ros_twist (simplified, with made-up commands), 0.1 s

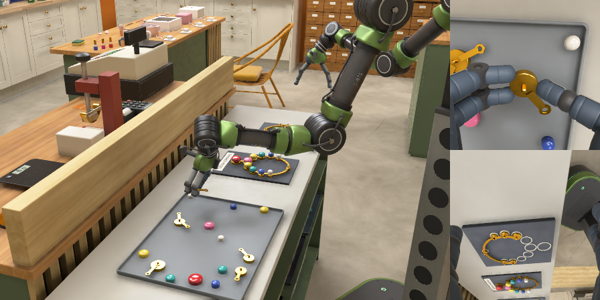R 700 -229 993, -14 22 -97, -84 -54 0, 126, tips 0 -75 146, 12 74 147, -12 74 147. L 379 637 881, 18 24 -95, 50 -86 -13, 19, tips 0 19 129, 12 -17 131, -12 -17 131. Base. Camera -712 1380 1608, 72 -57 -41, -62 -79 0

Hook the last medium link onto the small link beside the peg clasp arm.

right_twist: {linear: {x: 0.000, y: 0.000, z: 0.000}, angular: {x: 0.00, y: 0.00, z: 0.00}}
right_gripper: {position: 0.126}
right_thumb: {thumb_x: 0.000, thumb_y: 0.000, thumb_z: 0.000}
right_index: {index_x: 0.000, index_y: 0.000, index_z: 0.000}
right_middle: {middle_x: 0.000, middle_y: 0.000, middle_z: 0.000}
left_twist: {linear: {x: 0.090, y: -0.135, z: 0.004}, angular: {x: 0.39, y: 0.03, z: -0.96}}
left_gripper: {position: 0.004}
left_thumb: {thumb_x: 0.000, thumb_y: 0.000, thumb_z: 0.000}
left_index: {index_x: 0.000, index_y: 0.000, index_z: 0.000}
left_middle: {middle_x: 0.000, middle_y: 0.000, middle_z: 0.000}
cmd_vel: {linear: {x: 0.000, y: 0.000}, angular: {z: 0.00}}
